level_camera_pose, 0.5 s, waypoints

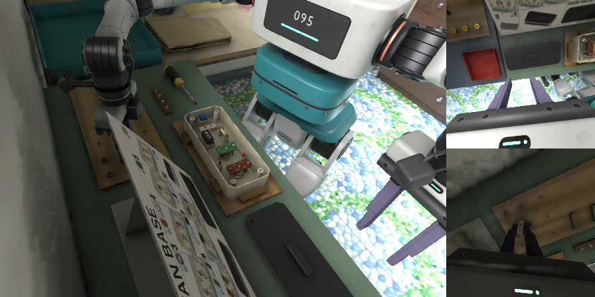R -182 548 466, 0 100 0, 8 0 100, 22. L 273 394 194, 0 100 0, -47 0 88, 50. Base. Camera 583, 7 74 67, 100 -9 0
R455637367500600500508500600022 L568599298500600500453500588050 B500500500

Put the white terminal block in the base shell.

R455641367 L568598298
